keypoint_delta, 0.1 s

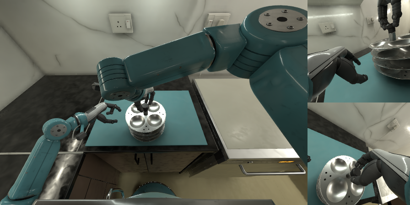R -36 321 273, 0 100 0, 50 0 87, 33, tips 14 22 124, 24 70 125, 6 71 125. L -186 426 298, 58 79 22, -24 42 -87, 25, tips 16 -19 125, 16 -74 126, 6 -43 74. Base. Head 0 48. Camera 510, 0 74 67, 100 0 0

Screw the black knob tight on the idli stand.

R500500499522500489478500512t500500500i500501500m500500500 L500500500501498504499502496t500500500i500500500m500499500
